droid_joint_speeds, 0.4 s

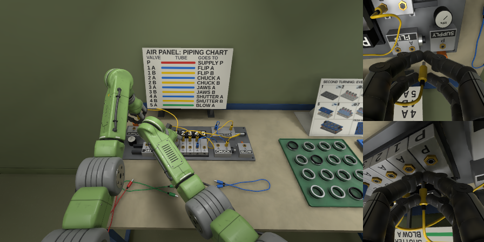R joints -35 23 32 47 3 -104 3, 639 38 76, 48 -27 -83, 47 88 -1, 0, tips 18 -6 147, 18 6 148, -18 11 147, -18 -12 146. L joints 1 27 47 41 45 -123 -56, 690 203 170, 27 -3 -96, 13 99 1, 0, tips 18 5 146, 18 -7 146, -18 -12 147, -18 11 147. Torso joints 776. Base. Head 0 46. Camera 116 1 744, 70 0 -72, 0 -100 0

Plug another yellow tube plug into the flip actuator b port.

[0.00, 0.01, -0.03, -0.02, -0.02, 0.05, 0.00, 1.00, 0.000, 0.000, 0.000, 0.000, 0.000, 0.000, 0.000, 0.000, 0.000, 0.000, 0.000, 0.000, 0.00, 0.01, -0.01, 0.00, 0.00, 0.00, 0.00, 1.00, 0.000, 0.000, 0.000, 0.000, 0.000, 0.000, 0.000, 0.000, 0.000, 0.000, 0.000, 0.000, 0.000, 0.000, 0.000, 0.000, 0.00, 0.00]
